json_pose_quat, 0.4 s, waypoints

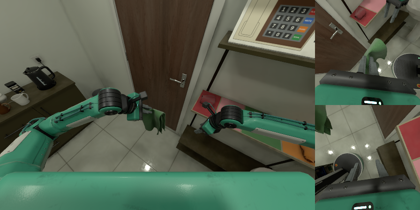R 414 -242 1082, 25 24 -94, 69 -73 0, 50. L 445 40 1210, 38 -55 -74, -90 -6 -43, 10. Base. Head 0 50. Camera 132 -2 1625, 64 0 -77, 0 -100 0
{"right": {"position": [0.414, -0.242, 1.082], "rotation": [0.065, -0.915, -0.365, -0.160], "gripper": 0.050}, "left": {"position": [0.445, 0.040, 1.210], "rotation": [0.049, 0.633, -0.685, 0.356], "gripper": 0.010}, "base": [0.000, 0.000, 0.000], "head": [0.000, 0.872]}

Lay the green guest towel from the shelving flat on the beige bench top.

{"right": {"position": [0.415, -0.241, 1.082], "rotation": [0.066, -0.916, -0.361, -0.163]}, "left": {"position": [0.445, 0.041, 1.210], "rotation": [0.049, 0.633, -0.685, 0.357], "gripper": 0.005}, "base": [-0.007, 0.009, 0.231], "head": [0.000, 0.867]}
